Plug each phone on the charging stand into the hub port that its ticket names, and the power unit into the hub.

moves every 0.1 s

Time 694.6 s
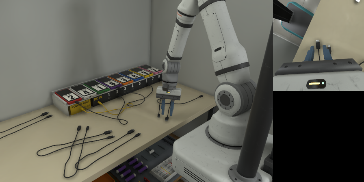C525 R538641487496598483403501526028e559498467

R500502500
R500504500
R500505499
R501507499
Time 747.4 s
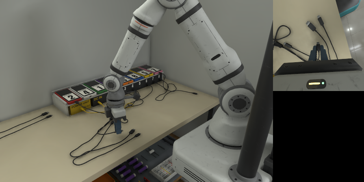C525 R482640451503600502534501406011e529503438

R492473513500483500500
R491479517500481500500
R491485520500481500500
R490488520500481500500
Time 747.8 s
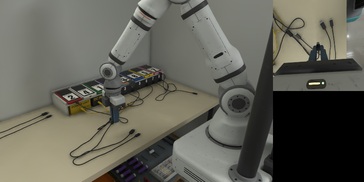C525 R479630457502600503556501417011e534500439

R490491520500480500500
R490492520500480500500
R491493521501481500500
R492492521501481500500
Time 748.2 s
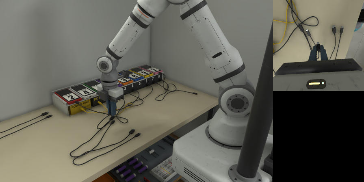C525 R474626466501600503578501437011e534501442

R493493521500480500500
R493494521500480500500
R492496521500481500500
R490496520501481500500
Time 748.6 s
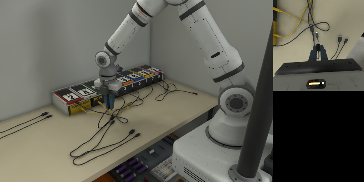C525 R471624474500600504592501461011e533502446

R490498519500481500500
R490499518500480500500
R490501519500480500500
R490502520500480500500
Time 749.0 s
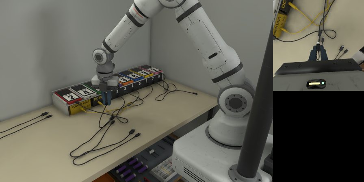C525 R467623482500600504599501488011e531504449

R490503519500481500500
R489503519501481500500
R489505518501481500500
R488506517500480500500
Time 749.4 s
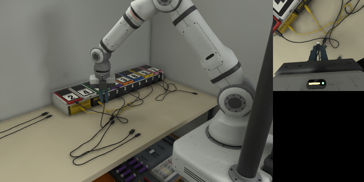C525 R463625490499600504599500514011e527508454

R487507518500480501500
R487506519500480501500
R487506520500481500500
R485506521500481500500
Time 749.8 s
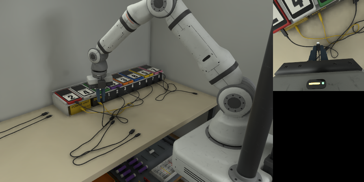C525 R457627497498600503591501541011e524513458

R484507523500481500500
R483507524500481500500
R482506524501485500500
R482504521501490501500
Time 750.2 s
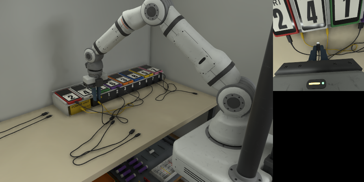C525 R451630506497600502578501562011e519521464

R486502516501495501500
R492501509500497500500
R496500504500499500500
hold
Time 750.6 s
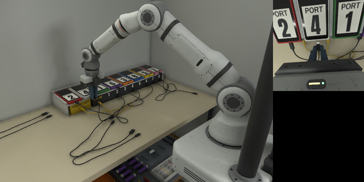C525 R446631511497600502575501567011e516525467

hold
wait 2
R500500500
R499500500
R498500500
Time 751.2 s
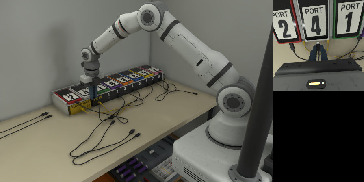C525 R446631511497600502575501566011e516526467

hold
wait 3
R499500500
hold
R499500501
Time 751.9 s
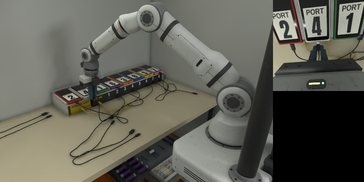C525 R446631511497600502575501566011e516526467

R499500501
R499500502
hold
R499500502
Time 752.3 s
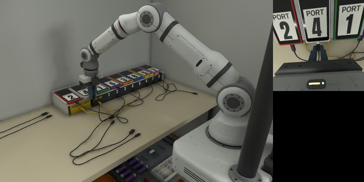C525 R445631512497600502575501566011e516527467

R499500502
R499500502
R499500502500500500500
R499500503
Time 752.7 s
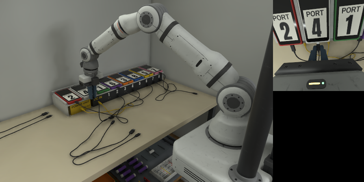C525 R445631512497600502575501566011e516527467

R498500503
R498500503
R497500504
hold
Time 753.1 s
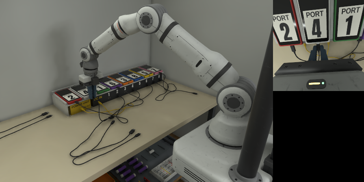C525 R445631512497600502575501566011e515528468

R497500504
R496500504
R496500505
R496500505
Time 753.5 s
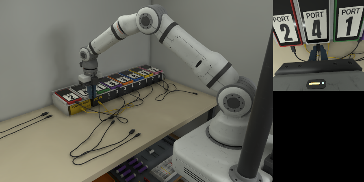C525 R444631513498600501575501566011e515529468

R497500505
hold
hold
R499500502
R500499501
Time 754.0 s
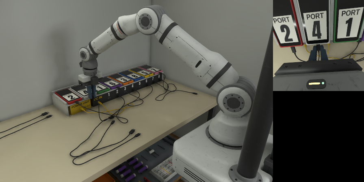C525 R444631513498600501575501566011e515529468

R501499500
R501499499
hold
hold
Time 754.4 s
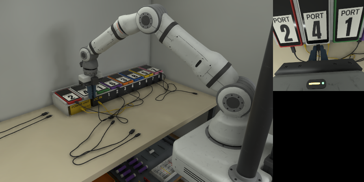C525 R444631513497600502575501566011e515528468

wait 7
R501499500500500500514
R501499500500500500513
hold
hold
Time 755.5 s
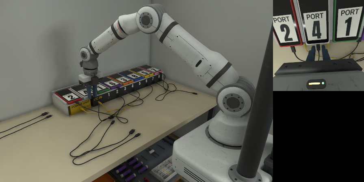C525 R444631513497600502575501566021e515528468

hold
hold
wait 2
R500496498500500500505
R501491495
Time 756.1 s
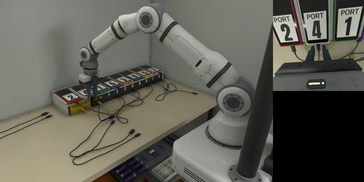C525 R444630513497600502575501566024e515527467

R504486489500504500500
R507485484500508500500
R507489480500513500497
R507495478501517500500
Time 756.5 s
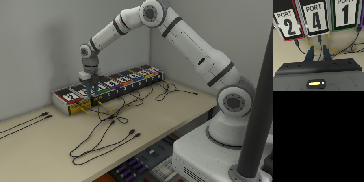C525 R447625506497600503583501556026e518522464

R507499476501519500500
R507500475501519501500
R507500475500518501500
R506500475500518500500
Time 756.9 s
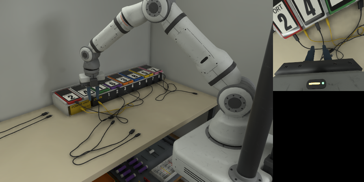C525 R450625496497600505594501533026e520516458

R507500475500519500500
R507500475501519500500
R508500475501519500500
R507501475501519500500
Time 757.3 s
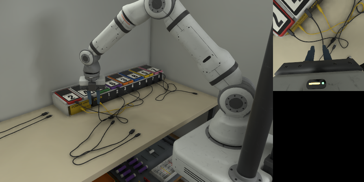C525 R452625488498600506599501510026e521513452

R508501476500519500500
R507501477500518500500
R507500477501518500500
R506501476501519500500
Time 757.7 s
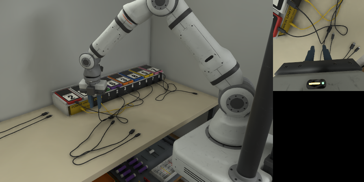C525 R455626477500600508598501481026e523510447

R507505475501519500500
R506511476500518500500
R505523481500513499500
R503532488500508499500
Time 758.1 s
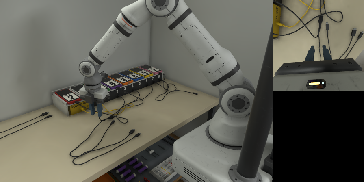C525 R457632468503600508592501460026e521510444

R503536495
R501532499
R500523500
R499514501
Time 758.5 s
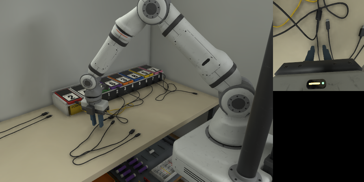C525 R458644468503600508591500459026e515516445

R500506501
hold
R500500500
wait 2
R500500500500500501474
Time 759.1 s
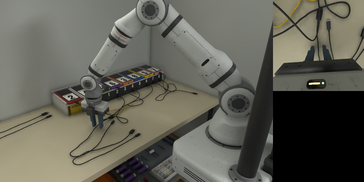C525 R458645468503600508591501459026e514517445

hold
R500499500500500500500
hold
hold
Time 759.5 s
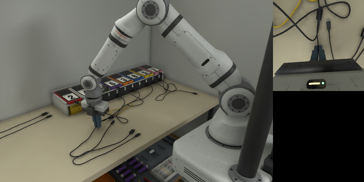C525 R458644468503600508591501459003e515517445

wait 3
R500500499
hold
R499500497
R498499496
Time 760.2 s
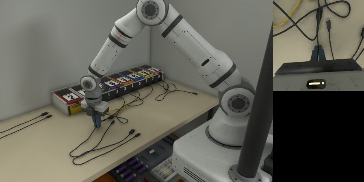C525 R457645467503600508591501459002e514517445

R497498495
R497498495
R498498494
R498498494
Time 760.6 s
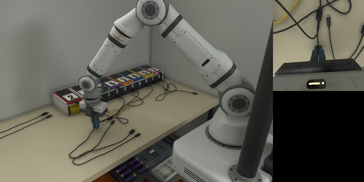C525 R456644465503600508591501459002e514517444

R498498494
R497498494
R498499494
R498499494
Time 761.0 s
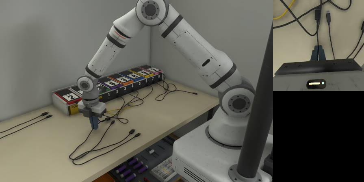C525 R455643463503600508591501459002e514516442

R498499494
R497499494
R497499494
R496500494
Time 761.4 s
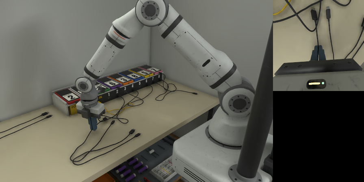C525 R454643460503600508591501459002e514517441

R496500494
R497499494
R498499495
R499498496
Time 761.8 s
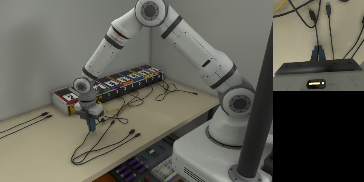C525 R453643458503600508591501459002e513517440

R499499497
R499499498
hold
hold
